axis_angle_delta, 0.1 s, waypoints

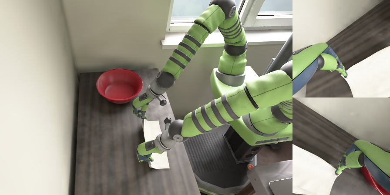R 648 65 879, -9 1 -100, 99 -6 -9, 0, tips 16 26 146, 17 38 143, 6 35 77. L 662 290 877, -8 0 -100, -99 7 8, 0, tips 16 -26 147, 16 -40 143, 6 -37 69. Camera 802 678 1703, -18 -66 -73, -98 18 7

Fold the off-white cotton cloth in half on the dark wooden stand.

right position: 3.0 -0.6 -3.0; rotation: -0.06 -0.92 0.39 1.0; thumb: 0.0 1.9 -0.1; index: 0.1 -1.5 -0.8; middle: 0.1 0.0 -0.3
left position: 3.0 -0.6 -3.0; rotation: 0.85 -0.48 -0.22 0.5; thumb: 0.0 -2.0 -0.1; index: 0.3 1.4 -0.8; middle: 0.0 0.1 -0.1
